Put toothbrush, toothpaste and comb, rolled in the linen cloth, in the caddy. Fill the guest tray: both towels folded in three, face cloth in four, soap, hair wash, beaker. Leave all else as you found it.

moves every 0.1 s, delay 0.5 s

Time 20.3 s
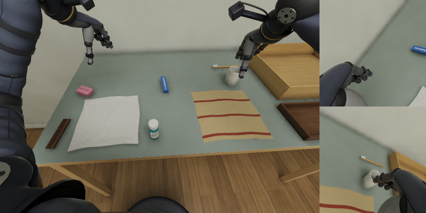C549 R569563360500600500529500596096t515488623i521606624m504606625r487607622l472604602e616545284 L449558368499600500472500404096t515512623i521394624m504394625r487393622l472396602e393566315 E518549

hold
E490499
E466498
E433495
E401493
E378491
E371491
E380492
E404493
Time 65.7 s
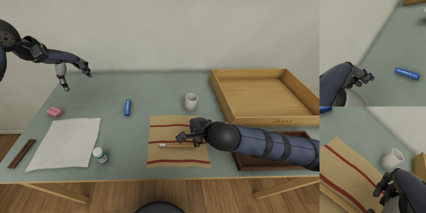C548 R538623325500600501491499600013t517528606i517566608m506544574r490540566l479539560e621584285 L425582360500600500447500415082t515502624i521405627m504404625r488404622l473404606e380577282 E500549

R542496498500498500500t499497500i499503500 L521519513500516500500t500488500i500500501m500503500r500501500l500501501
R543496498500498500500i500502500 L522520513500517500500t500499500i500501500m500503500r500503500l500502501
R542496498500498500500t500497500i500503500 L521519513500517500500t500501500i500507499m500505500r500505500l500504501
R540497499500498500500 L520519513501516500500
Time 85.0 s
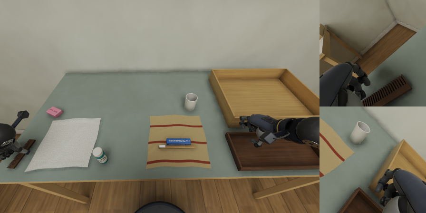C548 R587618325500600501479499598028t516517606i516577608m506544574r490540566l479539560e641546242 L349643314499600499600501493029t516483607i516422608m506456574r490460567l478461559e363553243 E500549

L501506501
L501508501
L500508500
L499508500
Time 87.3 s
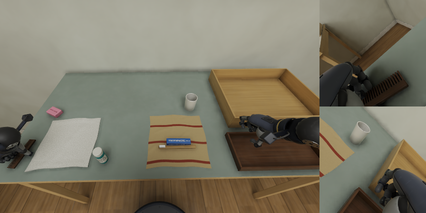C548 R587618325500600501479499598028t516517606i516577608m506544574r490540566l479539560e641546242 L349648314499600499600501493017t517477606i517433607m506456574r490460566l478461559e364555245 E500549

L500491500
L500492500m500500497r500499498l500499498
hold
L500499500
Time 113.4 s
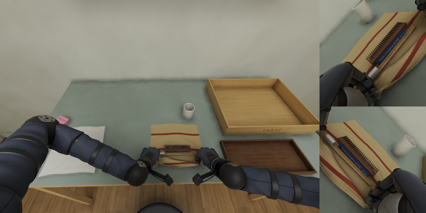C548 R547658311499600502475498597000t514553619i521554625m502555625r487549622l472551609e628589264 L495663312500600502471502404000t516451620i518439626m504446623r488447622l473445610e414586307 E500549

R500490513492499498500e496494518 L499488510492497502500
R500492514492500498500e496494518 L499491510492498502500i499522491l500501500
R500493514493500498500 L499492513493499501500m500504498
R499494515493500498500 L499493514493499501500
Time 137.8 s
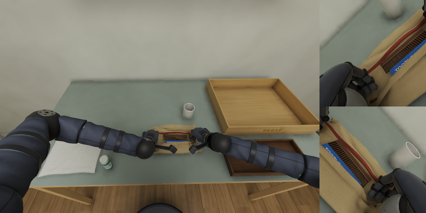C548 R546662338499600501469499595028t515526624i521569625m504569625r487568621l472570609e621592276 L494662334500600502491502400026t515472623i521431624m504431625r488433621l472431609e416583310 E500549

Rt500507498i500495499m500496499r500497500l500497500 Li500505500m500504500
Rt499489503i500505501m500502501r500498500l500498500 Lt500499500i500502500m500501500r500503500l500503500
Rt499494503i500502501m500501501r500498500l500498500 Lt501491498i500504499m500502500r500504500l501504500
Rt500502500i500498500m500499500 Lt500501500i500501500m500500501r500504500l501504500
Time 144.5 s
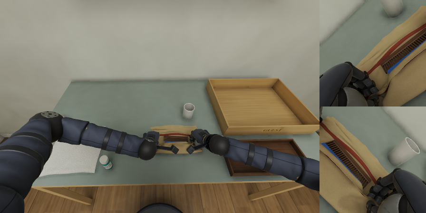C548 R546663336500600500475500597000t517546620i521560624m504559624r487560622l472562609e621593276 L495663333499600500494500400000t516455620i521441624m504439624r488440622l472438609e418585310 E500549

R501501499t501508496i500490497m500497499r500498500l500498500 L500500499m500503499r500501500l500501500
Rm500497499 Li499509497r500501500
Rt500509496m500497499 Lt501491496l500501500
Ri499490497 Lr500501500
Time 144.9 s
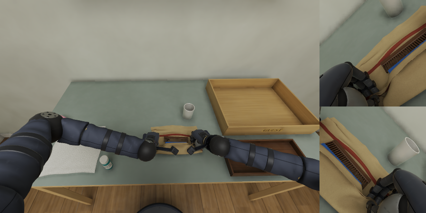C548 R546663336500600500475500597000t517547620i521560625m504557624r487557622l473559609e621593276 L495663332499600501494501400000t516455620i521441624m504441624r488443622l472441609e417585310 E500549

Rr500499500 Li499510497
Rm500497499l500499500
Ri499489496 Lm501503500
R500500500t501510496 L500499501r500501500l500501500
R500497500 L500496501t501490496
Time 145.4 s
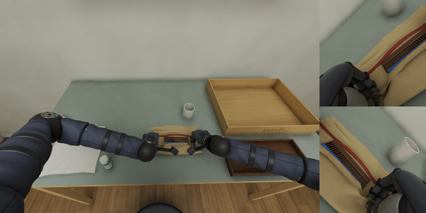C548 R546663336500600500475500597000t517546621i521559625m504555624r487554622l473556609e621593275 L495663332500600500494500400000t516455621i521442625m504442623r488445622l472442609e417585310 E500549

R500493501r500499500 L500492501i500510497m500503499l500501500
R500489501m500497499 L500489502t501489496e499491504
R500487501l500499500 L499488502r500501500l500501500
R500487501 L499488502i499511496m500503499
R500490501 L500490502m500504499r500501500l500501500
R500493501 L500493501
R500496500 L500496500t501488495i499512496r500501500
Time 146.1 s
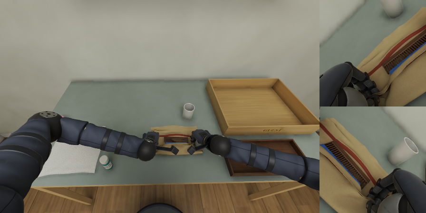C548 R546661336500600500475500597000t516547621i521559625m504555624r487554622l473556609e622592276 L495661332500600500494500400000t516455621i521442625m504443624r488445622l472443609e417583310 E500549

Ll500501500
hold
Lm500504498r500501500
hold
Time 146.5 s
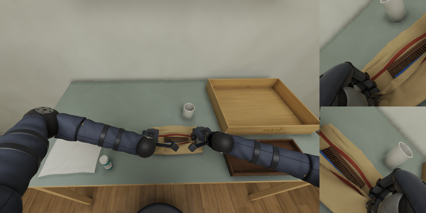C548 R546656336500600500475500597000t516547621i521559625m504555624r487553622l473555609e623590276 L495656333499600500494500400000t516454621i521442625m504443624r488446622l472444609e416581311 E500549

hold
R500498499 L500498500
R500496499 L499496500
R501492498 L498493499
R502490497 L498491498
R502489497 L498490498
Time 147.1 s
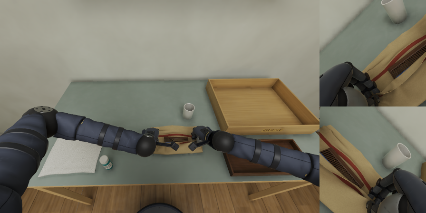C548 R546655336500600500475500597000t516547621i521559625m504555624r487553622l473555609e623590276 L495656333499600500494500400000t516455621i521442626m504444624r488448622l472445609e416581311 E500549

R501490497 L498491498
R501492498 L498493499
R500494499 L499494499
hold
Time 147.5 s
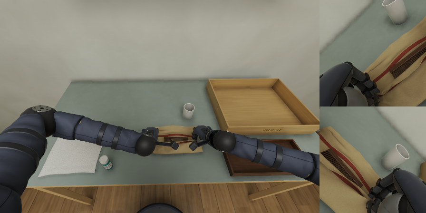C548 R547652335500600500475500597000t516547621i521559625m504555624r487553622l473555609e624589276 L494653333500600501494500400000t516455621i521442626m504444624r488448622l472445609e415579311 E500549

hold
hold
R500498501 L500498501e501495502
R500496502 L500496503
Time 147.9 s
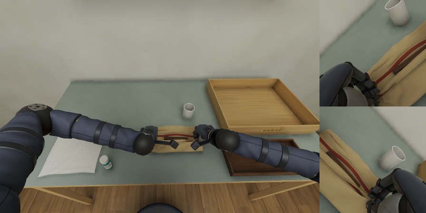C548 R547649334500600500475500597000t516547621i521559625m504555624r487553622l473555609e625587275 L494650332499600500494500400000t516455621i521442626m504444624r488448622l472445609e414578311 E500549

R500495504 L500494504
R500495504 L499493504
R500495503 L499493503
R500496500 L500495500
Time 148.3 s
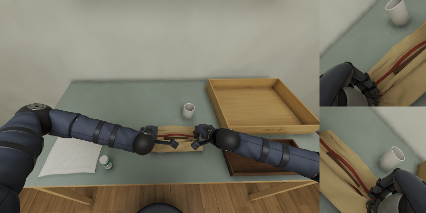C548 R547649334500600500475500597000t516547621i521559625m504555624r487553622l473555609e625587275 L494649332499600500494500400000t516455621i521442626m504444624r488448622l472445609e414577312 E500549

R501498492 L500498492
R502501484 L500501484
R501503477 L500503477
R501503474501501500500 L500505475e503507499
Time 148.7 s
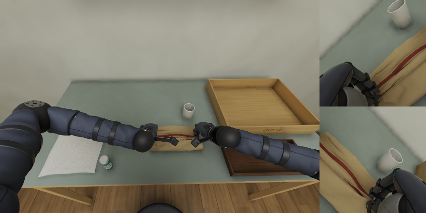C548 R547647336500600500475500597000t516547621i521559625m504555624r487553622l473555609e625586276 L493647334499600500494500400000t516455621i521442626m504444624r488448622l472445609e413575312 E500549

R501505475502501501500 L500507476501501500500
R501509478502501501500e505499488 L500509478502502500500
R500511480502502501500 L500511479503502500500
R500512481502502500500 L500513481503502500500
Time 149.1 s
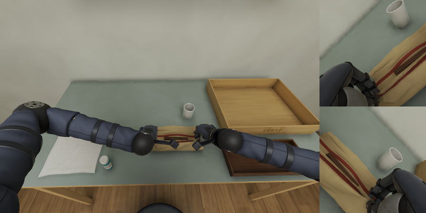C548 R548647330500600500475500597000t516547621i521559625m504555624r487553622l473555609e627586273 L493647328500600500494500400000t516455621i521442626m504444624r488448622l472445609e413577311 E500549

R500513483502501500500 L500514483502501500500
R500514485502501500500 L501514484502501500500
R501514487502501501500 L501514487502500500500
R501514489502500501500 L501513489502500499500e505510497
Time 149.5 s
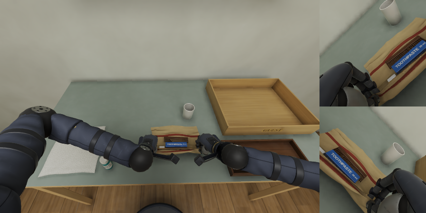C548 R548650320499600503478497597000t516547621i521559625m504555624r487553622l473555609e629586268 L494650318500600503492503400000t516455621i521442626m504444624r488448622l472445609e415582310 E500549

R501513492 L500513491
R500511494501500500500 L499511494501500500500
R500508496501500500500 L500508496
R500505498 L500505498501500500500
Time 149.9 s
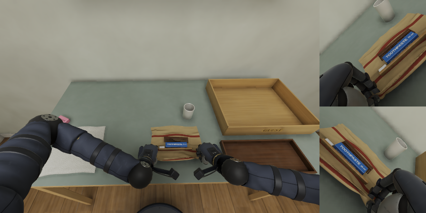C548 R548655314499600506479494598000t516547621i521559625m504555624r487553622l473555609e629588264 L494656312500600506490506401000t516455621i521442626m504444624r488448622l472445609e416586309 E500549

R500503499
L500501499
hold
hold
